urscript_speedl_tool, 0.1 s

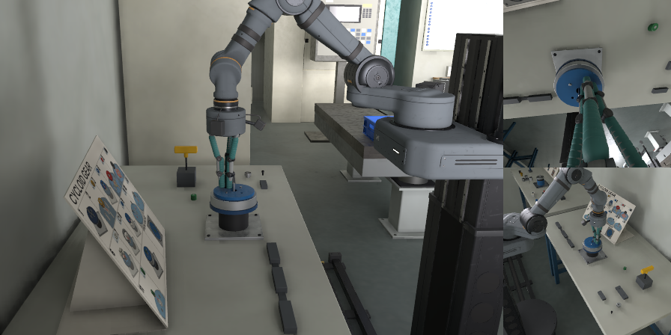R -61 411 1172, 0 100 0, -68 0 73, 8. Base. Camera 532, 0 30 95, 100 -2 0

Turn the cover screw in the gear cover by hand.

speedl(in_tool([0.000, 0.000, 0.000, 0.01, 0.00, 1.22]), a=5)
rq_move(242)
set_base([0.000, 0.000, 0.00])
